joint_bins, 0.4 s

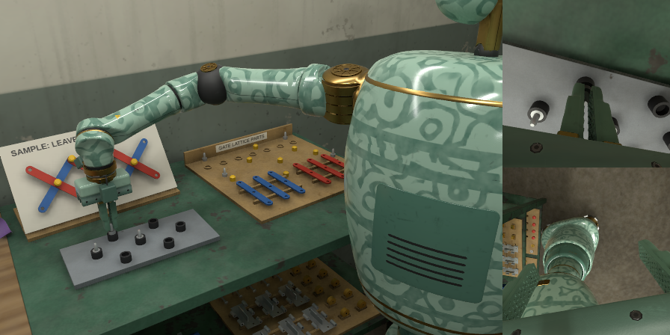R joints 137 51 -95 123 -97 121 -148, 344 -201 332, 0 0 -100, 0 -100 0, 110. L joints 107 93 97 68 -70 -88 -66, -223 677 53, 0 0 -100, 93 -38 0, 6. Torso joints 318. Base. Camera -804 -140 628, 74 53 -42, 57 -82 -3

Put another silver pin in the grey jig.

128 128 128 128 128 128 128 255 129 129 129 127 126 131 128 11 128 128 128 128
